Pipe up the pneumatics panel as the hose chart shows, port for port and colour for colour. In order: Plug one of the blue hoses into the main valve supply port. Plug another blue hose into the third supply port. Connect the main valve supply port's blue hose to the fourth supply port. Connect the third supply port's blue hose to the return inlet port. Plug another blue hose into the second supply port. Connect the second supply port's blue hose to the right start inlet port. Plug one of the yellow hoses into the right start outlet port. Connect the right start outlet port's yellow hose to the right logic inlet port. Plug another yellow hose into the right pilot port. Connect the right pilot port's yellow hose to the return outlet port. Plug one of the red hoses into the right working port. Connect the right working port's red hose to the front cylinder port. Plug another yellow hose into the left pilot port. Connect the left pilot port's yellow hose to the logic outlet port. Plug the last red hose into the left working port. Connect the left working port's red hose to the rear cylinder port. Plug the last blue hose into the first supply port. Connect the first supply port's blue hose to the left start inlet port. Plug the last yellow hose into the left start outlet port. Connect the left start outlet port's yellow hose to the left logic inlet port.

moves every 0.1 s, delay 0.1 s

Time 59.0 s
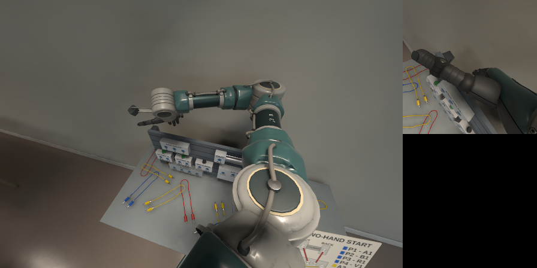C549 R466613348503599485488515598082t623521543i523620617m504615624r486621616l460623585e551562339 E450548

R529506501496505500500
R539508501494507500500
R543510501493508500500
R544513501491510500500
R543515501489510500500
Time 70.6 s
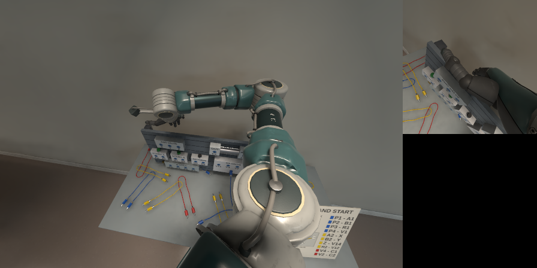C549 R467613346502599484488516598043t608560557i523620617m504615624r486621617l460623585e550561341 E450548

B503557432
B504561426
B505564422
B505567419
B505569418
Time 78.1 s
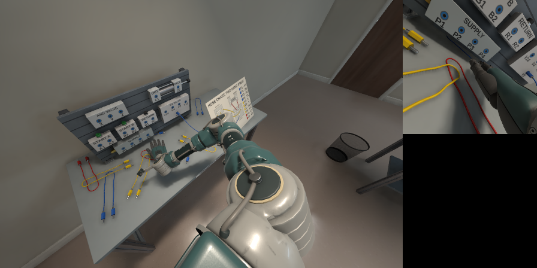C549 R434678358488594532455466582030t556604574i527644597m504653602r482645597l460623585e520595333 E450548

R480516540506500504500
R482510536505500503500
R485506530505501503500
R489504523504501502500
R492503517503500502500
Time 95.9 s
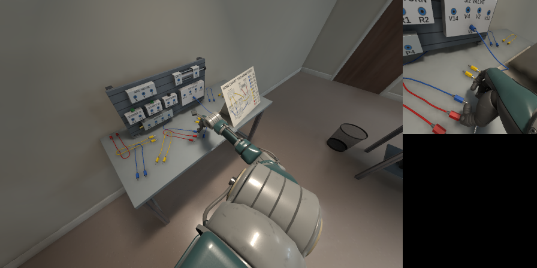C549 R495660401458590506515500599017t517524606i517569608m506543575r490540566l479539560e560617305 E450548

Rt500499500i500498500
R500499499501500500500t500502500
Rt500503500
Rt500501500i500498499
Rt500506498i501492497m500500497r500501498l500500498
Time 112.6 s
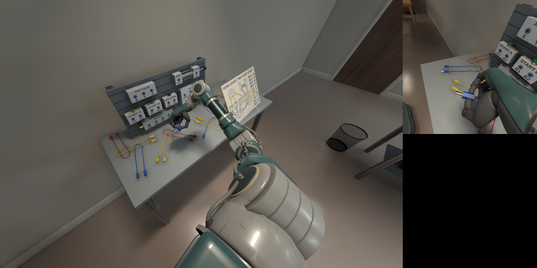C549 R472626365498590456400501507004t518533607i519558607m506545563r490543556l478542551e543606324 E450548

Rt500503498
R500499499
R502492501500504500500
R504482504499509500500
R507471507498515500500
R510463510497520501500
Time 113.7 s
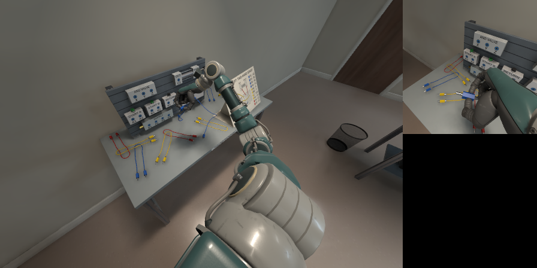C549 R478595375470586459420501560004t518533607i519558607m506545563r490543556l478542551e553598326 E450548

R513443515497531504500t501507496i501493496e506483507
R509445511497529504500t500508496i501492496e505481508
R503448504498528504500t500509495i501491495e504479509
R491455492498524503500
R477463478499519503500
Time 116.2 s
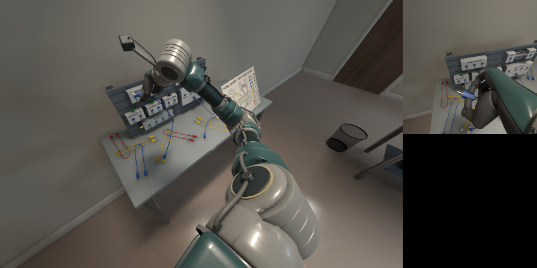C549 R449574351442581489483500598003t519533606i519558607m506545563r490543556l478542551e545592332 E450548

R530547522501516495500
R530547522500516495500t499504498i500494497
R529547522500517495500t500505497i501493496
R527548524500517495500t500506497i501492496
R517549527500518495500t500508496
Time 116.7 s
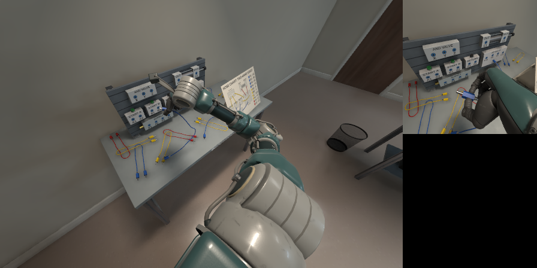C549 R465599365448585506511500599003t519533607i519558607m506545563r490543556l478542551e560598323 E450548

R505550530500518496500i502491495
R490548531500518497500t501509495
R480547532500518498500t501511495i502489495e460523501
R475545532500519499500e453522501
R475545532500518499500e450519499
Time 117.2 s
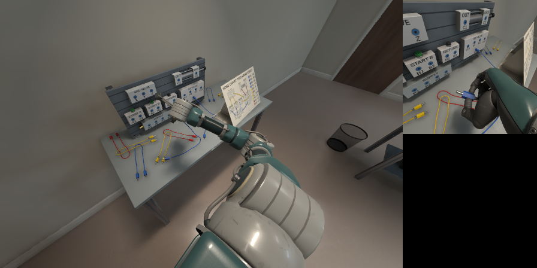C549 R464623380456588519539500592003t519533607i519557607m506545563r490543556l478542551e550607321 E450548

R475544532500518499500e447515498
R475543531500518499500e444510499
R475539530500516499500
R475533528500513500500
R476525525500509500500
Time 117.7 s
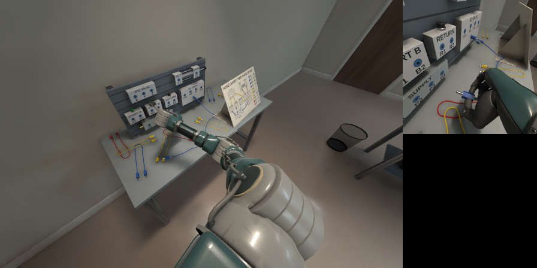C549 R453646398466589530566499575003t519533607i519557607m506545563r490543556l478542551e523614320 E450548

R478518522501506500500
R481511518501504500500
R485507513501503501500
R490502507
hold
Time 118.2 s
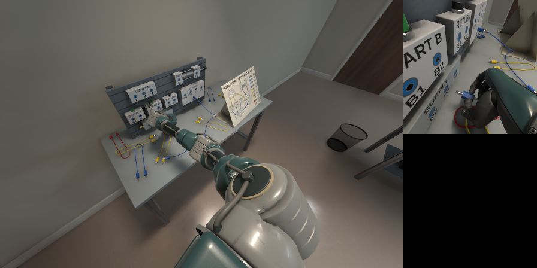C549 R443657410470589534574499567003t519533607i519557607m506545563r490543556l478542551e501608320 E450548

R499497499500500500500t500510495i502491496
Rt500506497i501494498
Rt500505498i501495498
Rt500505497
hold
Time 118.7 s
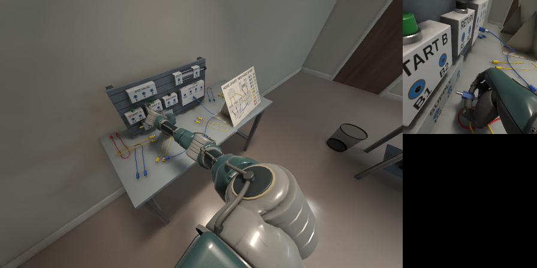C549 R442657410470589534574499567003t518533607i519557608m506545563r490543556l478542551e500607321 E450548

hold
hold
hold
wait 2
R498500502501505500500
R495501505501508501500
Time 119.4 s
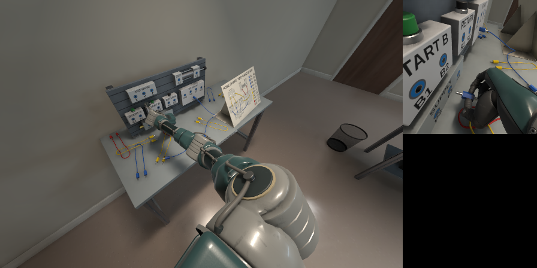C549 R442657411471589535576499565003t518533607i519557608m506545563r490543556l478542551e498607321 E450548

R493500504501506501500
R496499502
R499498501
R500498500
R499498500
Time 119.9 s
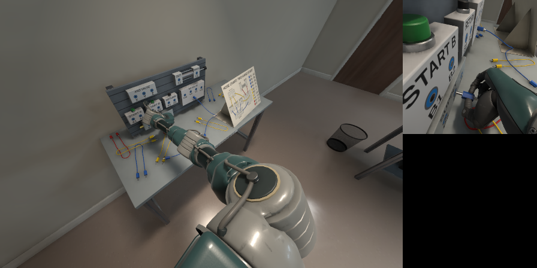C549 R440657413472588537579499561003t518533607i519557608m506545563r490543556l478542551e493603321 E450548

R498498500
R498498500
hold
R500498499
hold
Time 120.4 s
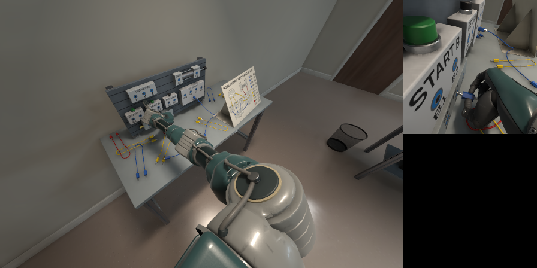C549 R439657414472588537579499561003t518533607i519557608m506545563r490543556l478542551e491601321 E450548

hold
hold
R499497499t502508496i501493496
R499496501t502509495i501492495
R498496502t502510495i501491495
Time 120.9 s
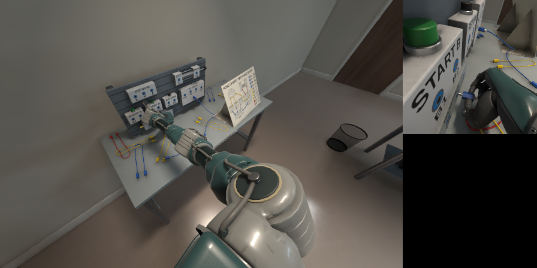C549 R439657414472588537579499561003t518533607i519557607m506545563r490543556l478542551e490600321 E450548

R497496502t502512493i502489494
R496496502500500500500t503514492i503488493
R496497502t504515492i503486492
Rt504517491i503485491
Rt504518489i504483489
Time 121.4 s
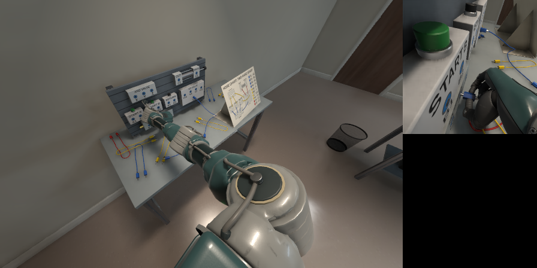C549 R437657415472589537579499561002t517534606i519557607m506545563r490543556l478542551e487597321 E450548

hold
hold
hold
R500496499t503509495i502491495
R500496498t500499500i500499500
R501497497i500501500
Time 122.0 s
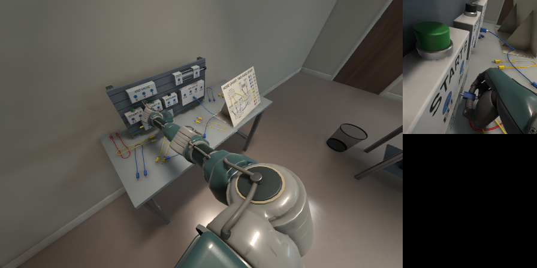C549 R437657415472589537579499561002t517534606i519557607m506545563r490543556l478542551e487597321 E450548

R503497496500499500500t500498500i500501500
R508499491500495500500t500498500i500502500
R513500487500492500500t500497500i500502499
R511500489500494500500t500497499i499503499
Rt500499500i499503500m500499503r500499502l500499501
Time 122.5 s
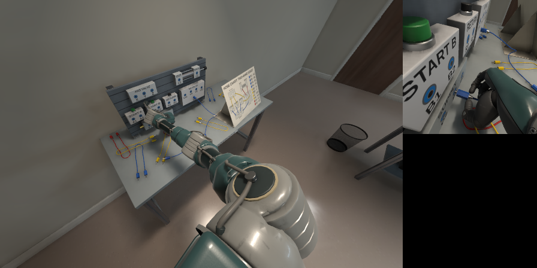C549 R441657411469589535574499567008t517529606i518561607m506545563r490543556l478542551e498606321 E450548

Rt501501500m500499506r500497503l501497503
Rr500498506l500499504
Rt501502500i500498501m500500509r500499509l501498508
R501499498t500505500i500495501
Ri501495500r500500504
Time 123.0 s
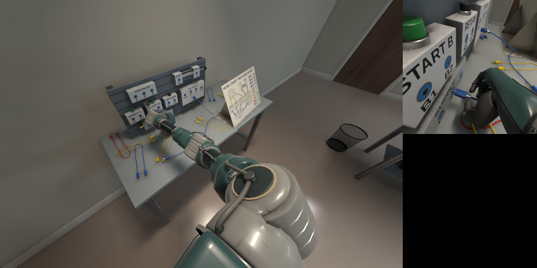C549 R441657411469589534574499568006t518532607i518561608m507543573r490540565l479539559e499607321 E450548

Rt500504500i501494500
Ri501494500
Rt500502500i500495500
Rt500502500i500495499
R500498498t500503500i500499500
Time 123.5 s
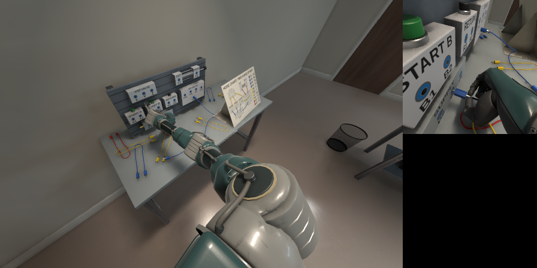C549 R441657411469589534574499568000t517536607i519553609m507544574r490540566l479539560e499607321 E450548

R499497499t501504497i502493496m500500499r500500499l500501499
R497497500t502512492i503486491m500500497r500500497l500500498
R495497502t503519487i504481485l501500497
R493497503t503519488m500500497r500500497l501500497
R491497504i504482486m500500497r500500497
R490496505m500500497r500500497l501500497
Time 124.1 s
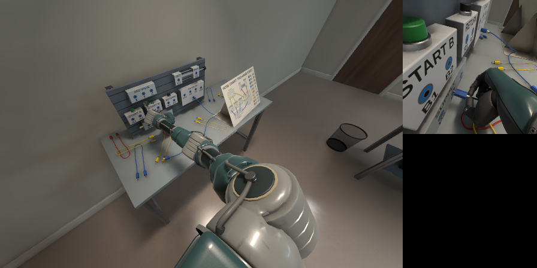C549 R439657412470589534574499567000t516537606i519552608m507544571r490540562l479539556e495604321 E450548

R489496505m500500497r500500497
R488495505m500500497r500500497l500500498
hold
R491495502m500500497r500501498l500501498
hold
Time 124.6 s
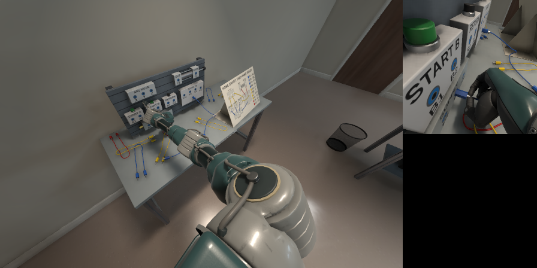C549 R438657414470589534574499567000t516538606i519553608m507544567r490540559l479539553e492603322 E450548

Rm500500497r499501498
hold
Rm500501498r499501499l500501499
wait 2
R494497501i504481487r500502499l500501499
R499498498
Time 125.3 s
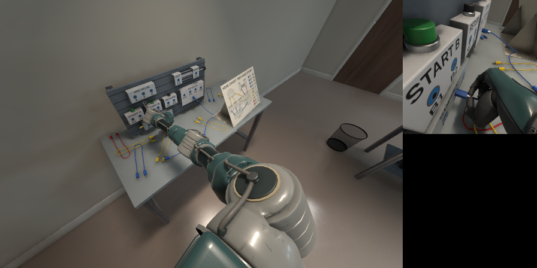C549 R438657414470589534575499567000t516538606i519553608m507545563r490542556l479541551e492603322 E450548

R502499497
R502499495
hold
hold
hold
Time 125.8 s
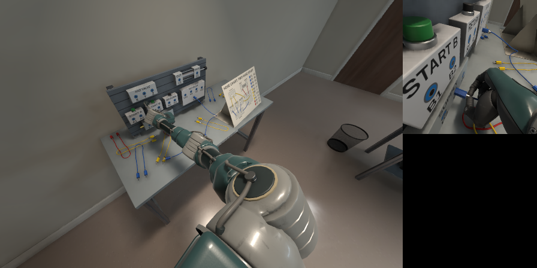C549 R440657412469589534574499567000t517538606i519552608m507545562r490543556l478542550e497606321 E450548

R501498497t503517489i504483487m500500501r500500501l500500501
Rt502507497i502494494m500499505r500500503l501499503
Rt501495499i499509498m499501507r500496506l501498507
Rt500489502i498515499m499500508r500497508l501498507
Rt499487503i495515500m500500506
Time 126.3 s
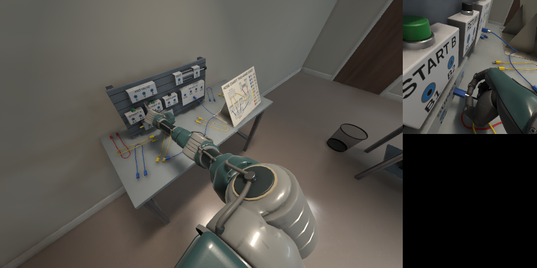C549 R440656412469589534574500568000t518536605i521556607m506545568r490541560l479540555e497606321 E450548

Rt499492501i497508501m500499504r500500504l500499502
Rt500498499i499502500m500499503l500500501
Ri500499500l500500501
hold
hold
R501496497
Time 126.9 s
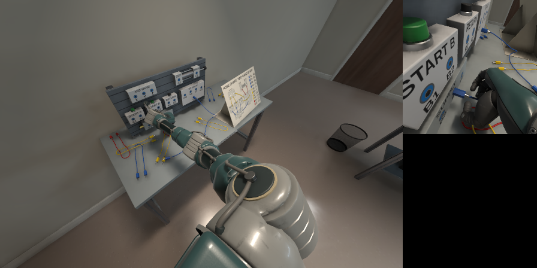C549 R440656412469589534574499568013t518527606i517567608m506543574r490540566l478539559e497606321 E450548

R504490494
R507483492e515503503
R509477490e518503504
R508479490
R504489493
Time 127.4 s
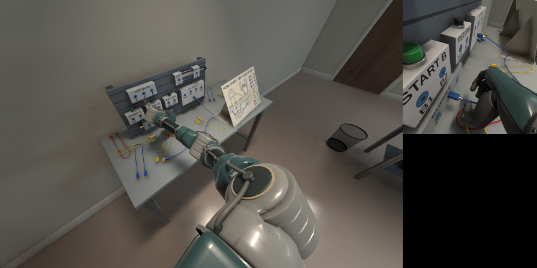C549 R443648408469589535574499567013t518527606i517567608m506543574r490540566l479539559e505608322 E450548

hold
hold
R500499499
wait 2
R501498499
hold
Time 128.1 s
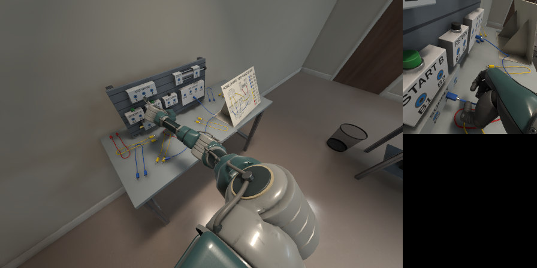C549 R443648408469589534574500567013t518527606i517567608m506543574r490540566l479539559e505608322 E450548

hold
hold
R506492493500494500500
R513486486500487500500
R522480479501482500500
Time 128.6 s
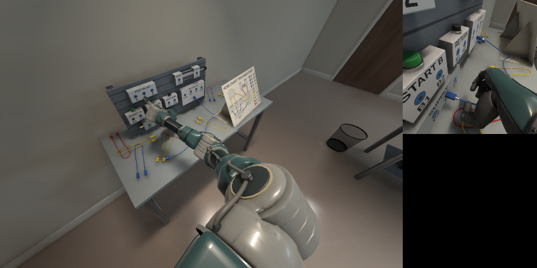C549 R446645406466589531568500574013t518527606i517567608m506543574r490540566l479539559e513610322 E450548

R526478473500480500500
R528476468500478500500e565498500
R529475466500477500500e567489500
R529476467500478500500e564483499
R526478470499479500500
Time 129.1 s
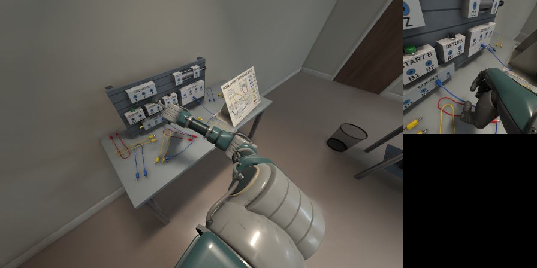C549 R458635391458589519539499592013t518527606i517567608m506543574r490540566l479539559e539610322 E450548

R522481473499481500500
R519483477500484500500
R515486482500485500500
R511490487499487500500
R505494493499492500500
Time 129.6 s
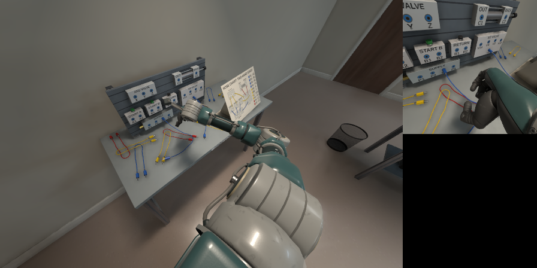C549 R469626379455589503507500600013t518527606i517567608m506543574r490540566l479539559e565597320 E450548

R501498497
hold
hold
hold
hold
B504499500
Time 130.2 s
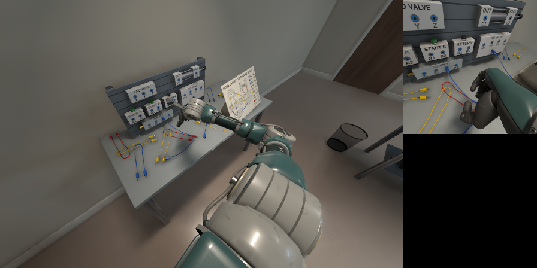C549 R469625378454589502504500600013t518527606i517567608m506543574r490540566l479539559e566596320 E450548

B514497500
B527495499
R498501501500500500500 B538494499
B540494499
B535494499
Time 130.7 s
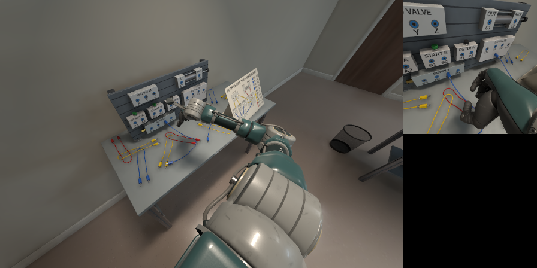C549 R469626378454589502504500600013t518527606i517567608m506543574r490540566l479539559e567596320 E450548

B522496499
hold
hold
hold
hold
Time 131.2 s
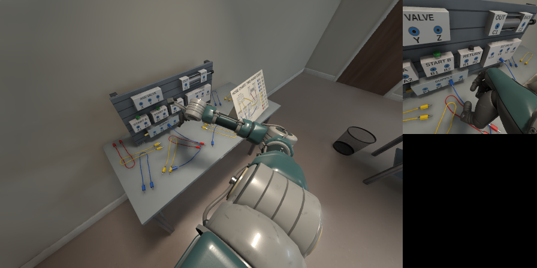C549 R470625378454589502504500600013t518527606i517567608m506543574r490540566l479539559e567595320 E450548

hold
hold
R500499499
hold
hold
